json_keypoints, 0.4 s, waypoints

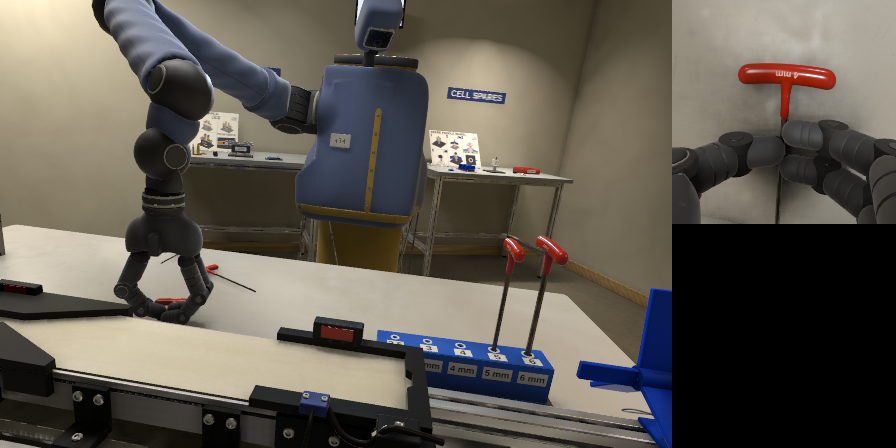R 856 -182 755, 0 0 -100, -27 96 0, 0, tips 0 -11 158, 15 8 160, -15 8 160. Base. Camera 1396 182 1087, -95 -17 -25, -20 98 8
{"arm": {"points": [855.8, -181.4, 874.6, 858.5, -191.5, 754.6, 853.1, -172.3, 754.6], "thumb": [0.0, -10.9, 158.5], "index": [15.2, 7.8, 159.9], "middle": [-15.2, 7.7, 159.9]}, "base": [0.0, 0.0, 0.000]}

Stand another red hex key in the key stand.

{"arm": {"points": [855.8, -181.2, 890.6, 858.3, -191.4, 770.6, 852.9, -172.1, 770.5], "thumb": [0.0, -5.9, 155.5], "index": [15.2, 3.8, 157.9], "middle": [-15.2, 4.7, 157.9]}, "base": [-0.2, 0.3, 0.000]}
